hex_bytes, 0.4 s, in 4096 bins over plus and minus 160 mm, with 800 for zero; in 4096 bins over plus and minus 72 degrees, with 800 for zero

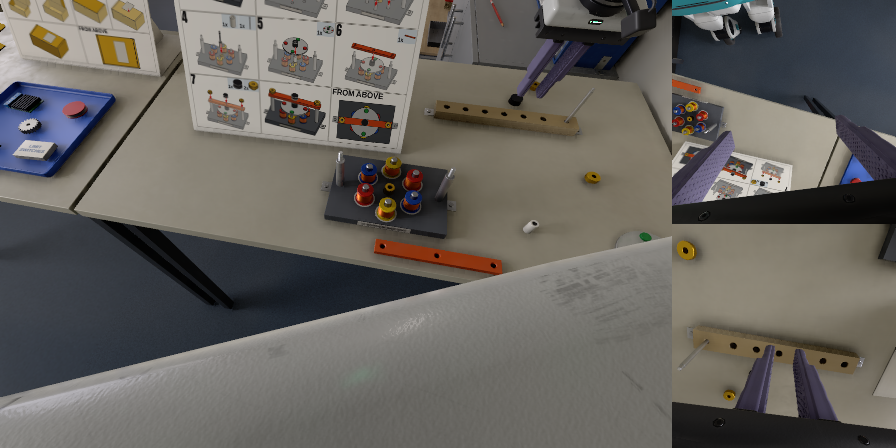R 381 379 522, 2 98 18, -99 -1 15, 24. L -262 29 207, 0 100 0, -97 0 -24, 128. Base. Head -14 60. Camera 511, 0 87 50, 100 0 0

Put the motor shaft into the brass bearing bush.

6403AD7CC7FE7B6801CF7800800800800800800000800800800800800
